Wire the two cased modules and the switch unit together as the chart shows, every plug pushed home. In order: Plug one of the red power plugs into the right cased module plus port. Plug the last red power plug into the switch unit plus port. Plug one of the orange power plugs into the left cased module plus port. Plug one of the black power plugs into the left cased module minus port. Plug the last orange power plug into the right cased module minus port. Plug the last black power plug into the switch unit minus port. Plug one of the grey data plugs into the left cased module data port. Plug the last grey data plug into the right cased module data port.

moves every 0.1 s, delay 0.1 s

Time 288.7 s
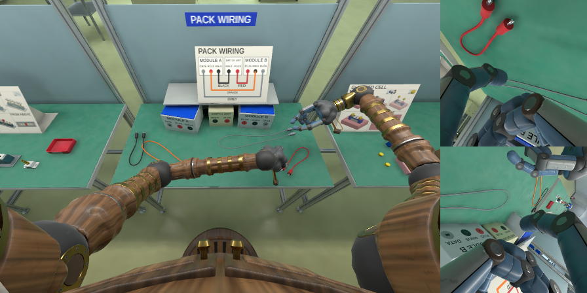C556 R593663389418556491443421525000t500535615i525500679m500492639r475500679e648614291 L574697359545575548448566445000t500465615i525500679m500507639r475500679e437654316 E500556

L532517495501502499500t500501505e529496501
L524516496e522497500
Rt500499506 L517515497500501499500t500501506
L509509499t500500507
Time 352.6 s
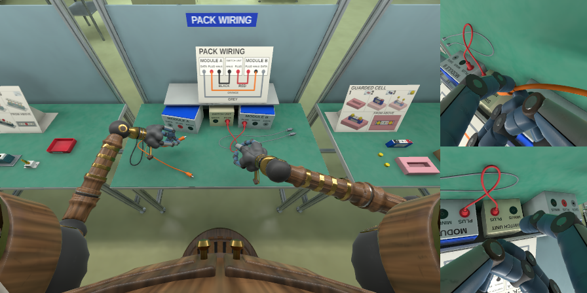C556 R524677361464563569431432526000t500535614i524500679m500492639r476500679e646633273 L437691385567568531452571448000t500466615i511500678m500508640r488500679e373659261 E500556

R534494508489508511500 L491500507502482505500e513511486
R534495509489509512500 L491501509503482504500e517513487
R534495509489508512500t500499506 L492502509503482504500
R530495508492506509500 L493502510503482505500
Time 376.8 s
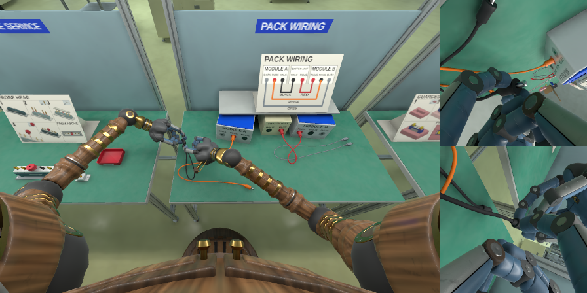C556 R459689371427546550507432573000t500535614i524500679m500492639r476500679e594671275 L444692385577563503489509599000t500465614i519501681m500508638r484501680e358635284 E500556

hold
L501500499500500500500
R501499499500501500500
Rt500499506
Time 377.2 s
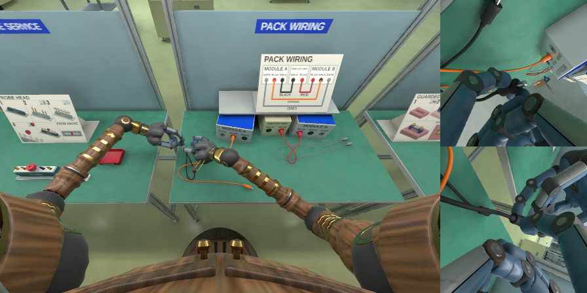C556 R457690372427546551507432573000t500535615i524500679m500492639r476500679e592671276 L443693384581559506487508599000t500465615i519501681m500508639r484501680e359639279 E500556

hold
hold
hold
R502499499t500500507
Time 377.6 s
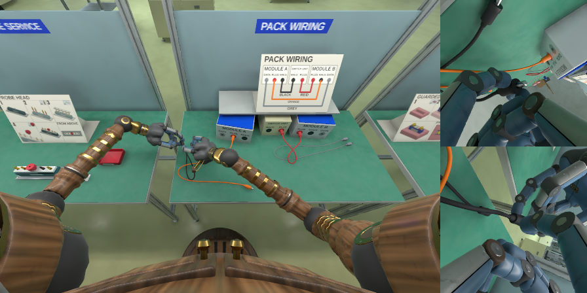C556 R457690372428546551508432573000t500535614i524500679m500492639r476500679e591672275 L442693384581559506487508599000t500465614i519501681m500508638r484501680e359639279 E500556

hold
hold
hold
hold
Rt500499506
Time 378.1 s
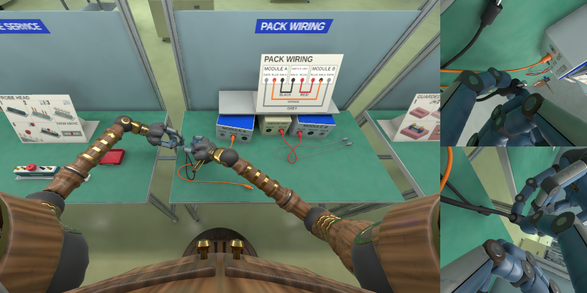C556 R457690372428546551508432573000t500535615i524500679m500492639r476500679e592672275 L442693384581559506487508599000t500465615i519501681m500508639r484501680e359639279 E500556

hold
R497504500502501501500
R490511501505502503500
R486513503506503504500t500500507
R486511506505503503500
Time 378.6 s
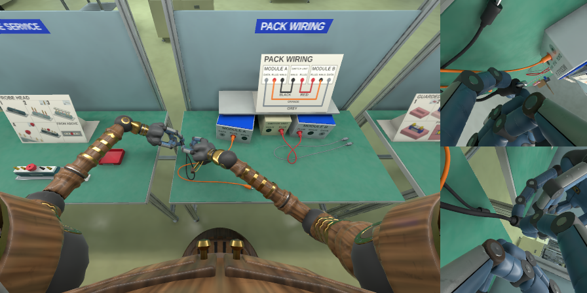C556 R454692373427543553510429570000t500535614i524500679m500492639r476500679e589673273 L442693384581559506487508599000t500465614i519501681m500508638r484501680e359639279 E500556

R488508506503502502500
R492505506
R496503504
Rt500499506
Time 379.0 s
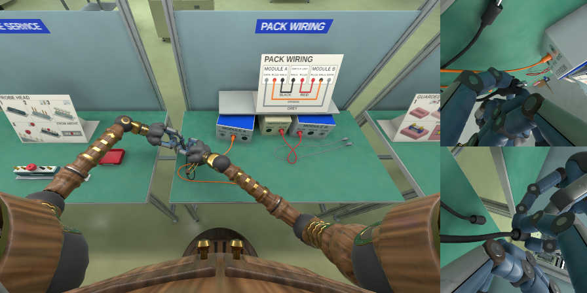C556 R449696376428538557514427567000t500535615i524500679m500492639r476500679e581676270 L443693384581559506487508599000t500465615i519501681m500508639r484501680e359639280 E500556

R501499499
hold
hold
Rt500500507
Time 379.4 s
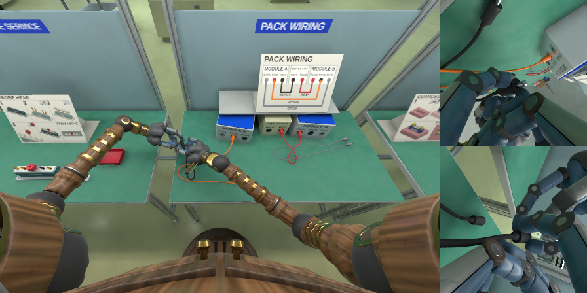C556 R448696377428538558514427566000t500535614i524500679m500492639r476500679e580676270 L442693384581559506487508599000t500465614i519501681m500508638r484501680e359639280 E500556

hold
hold
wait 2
Rt500499506
hold
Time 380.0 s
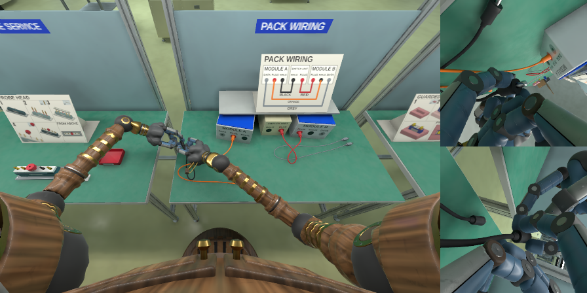C556 R448696377428538558514427566000t500535615i524500679m500492639r476500679e580676270 L442693384581559506487508599000t500465615i519501681m500508639r484501680e359639279 E500556

Ri492500500r508500500
hold
Rt500500507i492500500r509500499
Ri489500497r512500496
Ri488500495r513500494
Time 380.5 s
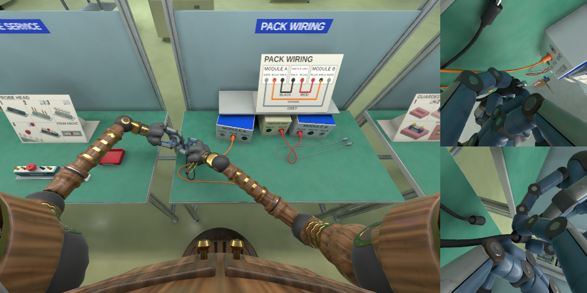C556 R448696377428538558514427566000t500535614i517500679m500492639r484500679e580676270 L442693384581559506487508599000t500465615i519501681m500508639r484501680e359639279 E500556

Ri487500494r513500494
Ri486500493r514501493
Rt500499506i485500492r514501492
hold
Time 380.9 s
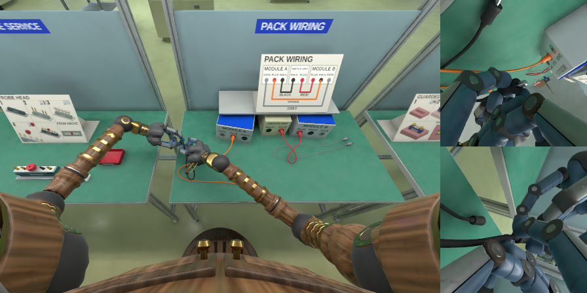C556 R448696377428538558514427566000t500535615i512500678m500492639r489500678e580676270 L442693384581559506487508599000t500465614i519501681m500508639r484501680e359639279 E500556

hold
Ri486501492
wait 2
Lt500501506i504500500r492500500
Li506500500
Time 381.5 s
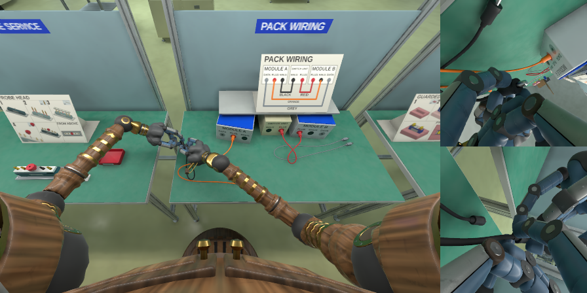C556 R448696377428538558514427566000t500535614i512500678m500492638r489500678e580676270 L442693384581559506487508599000t500465615i519501681m500508639r484501680e359639280 E500556

Li508500500
Li505500500r492500500
Lt500500507i501499500r497499500
Li499499499
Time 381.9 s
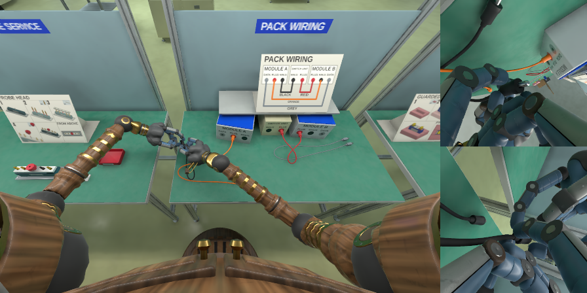C556 R448696377428538558514427566000t500535615i512500678m500492639r489500678e580676270 L443693384581559506487508599000t500465614i525501680m500508639r475501679e359639279 E500556

Lr501499500
hold
hold
Lt500501506
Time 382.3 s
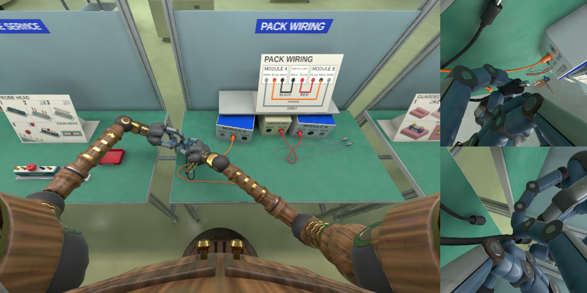C556 R448696377428538558514427566000t500535614i512500678m500492638r489500678e580676270 L442693384581559506487508599000t500465615i524500679m500508639r475500679e359639279 E500556

hold
L501498499i501500500
hold
Lt500500507
L501499498
hold
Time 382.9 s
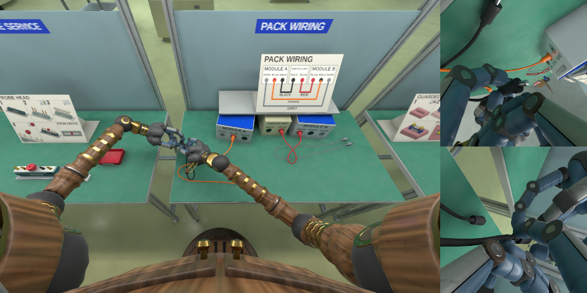C556 R448696377428538558514427566000t500534614i512500678m500492639r489500678e580676270 L442693384581559506487508599000t500465614i525500679m500508639r475500679e359639279 E500556

L499498499
L490491498499500500500
L482485497497498500500t500501506e490489498
L482485497493493500500e489488497
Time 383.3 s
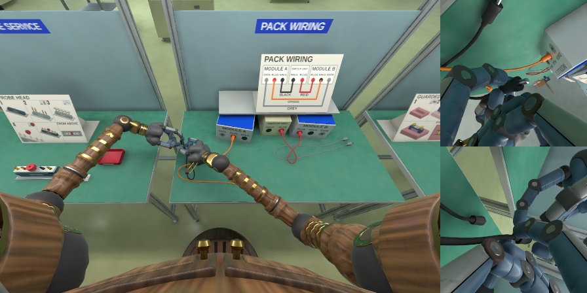C556 R448696377428538558514427566000t500535614i512500678m500492638r489500678e580676270 L440692383581559505487509599000t500465615i525500679m500508639r475500679e358638279 E500556

R503498498 L486488497488490500500e491490497
R512496495500502498500 L491491497486488500500e493492499
R522495492499504496500e511500491 L494493498486488500500t500500507e494492499
R533493489498507494500e521496494 L495494498486488500500e494492500
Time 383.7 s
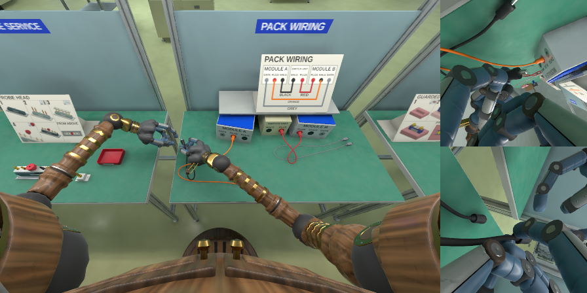C556 R452696376430540559514426566000t500534615i512500678m500492639r489500678e583676267 L433686383580560508471527592000t500465614i525500679m500508639r475500679e353633276 E500556

R542493489497510491500e522496492 L496494498486488500500e494492500
R548493490497512489500 L496495498487488500500e495493500
R550494491497513488500 L495495498487488500500e494492500
R551494493496513487500 L495495498486488500500t500501506
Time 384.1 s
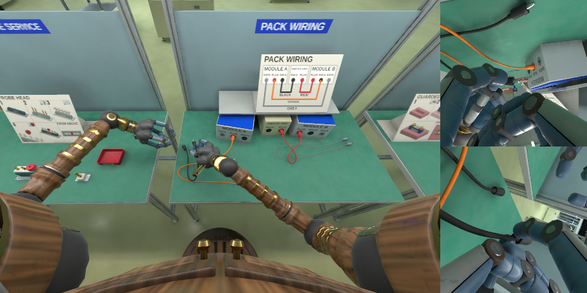C556 R468694372443549566514427567000t500535614i512500678m500492639r489500678e591675264 L431685383578561509457543579000t500465615i525500679m500508639r475500679e350630275 E500556

R551495494496513487500 L496495498486488500500
R551496495496513487500 L496495498486488500500
R552497496496514487500 L496495498486488500500
R552497498496514487500 L496495498487488500500t500500507e494488502
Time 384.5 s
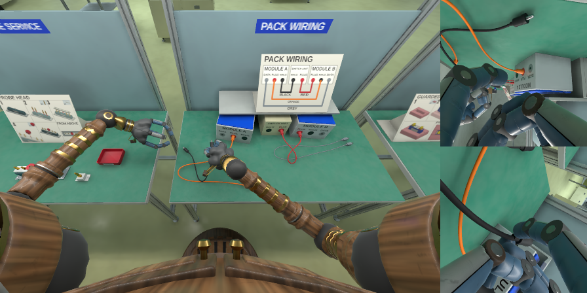C556 R491692370466561571514428568000t500534615i512501678m500492639r489500678e598673261 L428683382577564510444558559000t500465614i525500679m500508639r475500679e347627275 E500556

R551498500496514487500e497501497 L495495498487488501500
R550500502496513487500e495503497 L495495497486488501500
R548502505496512488500e493503499 L496495497486488500500
R541503508497512489500 L496495498487488500500
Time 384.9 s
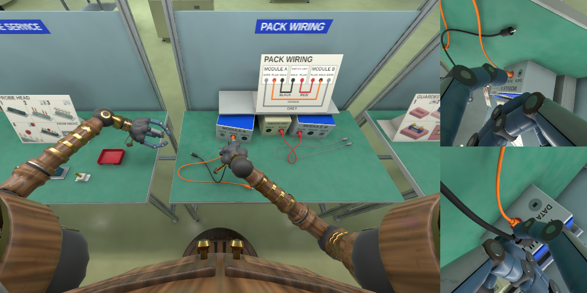C556 R514692370492569572514429569000t500535614i512501678m500492639r489500678e600672260 L426681382574566511434568533000t500465614i525500679m500508638r475500679e344621275 E500556

R534504510498510491500 L496495498486488500500t500501506
R524506513498507493500 L496495497486488500500
R516507513498505495500 L496495497487488500500
R508504508 L496495497490487500500e494491496
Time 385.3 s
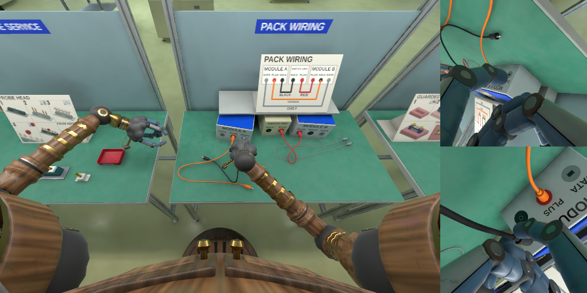C556 R529695375511572569514430570000t500534614i512501678m500492639r489500678e597673260 L424680381572568510431572505000t500465615i525500679m500508639r475500679e342617275 E500556

L496495496494485500500t500500507e493493487
L496495495498483499500e492496479
R502499498 L496494495500482500500e492497475
L496494495500482500500e493497475
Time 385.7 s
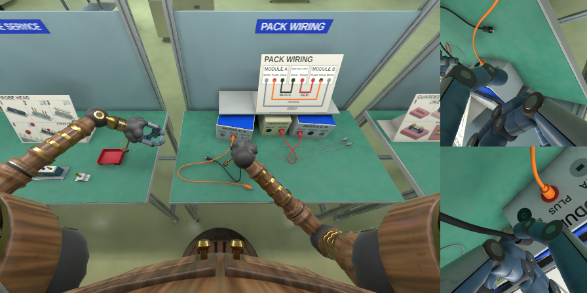C556 R531696377514572568515431570000t500535614i512500678m500492639r489500678e595674261 L421678380569569522434572479000t500465614i525500679m500508638r475500679e338612266 E500556

L497496495500482500500
L496497496500481500500t500501506
L496496496501481500500
L497495495501481500500
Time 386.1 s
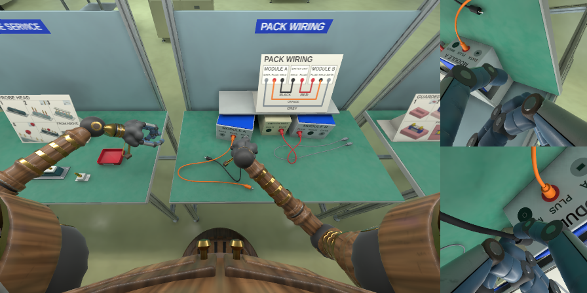C556 R531696378514572568515431570000t500535614i512500678m500492638r489500678e595674261 L419677380561570538441572462000t500465615i525500679m500508639r475500679e335611258 E500556

L498495494500482500500
L498495494500482500500t500500507
L498495494500482500500
L496495493500483500500
